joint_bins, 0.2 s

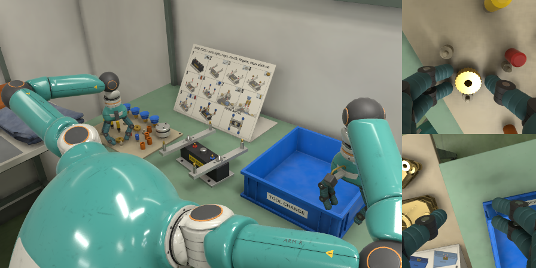R joints 109 111 -54 118 118 -106 -42, 368 -380 183, 0 0 -100, 15 99 0, 51, tips 0 -34 145, 12 34 147, -12 34 147. L joints 128 123 -108 115 -81 81 -7, 364 499 17, 0 0 -100, 92 -38 1, 35, tips 0 27 146, 12 -25 147, -12 -26 147. Torso joints 380. Camera -286 -602 774, 60 61 -52, 69 -72 -4

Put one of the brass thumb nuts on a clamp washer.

128 128 128 128 128 128 128 102 128 128 128 128 128 128 128 128 128 128 128 128 128 128 128 128 50 128 127 129 128 129 128 128 129 128 128
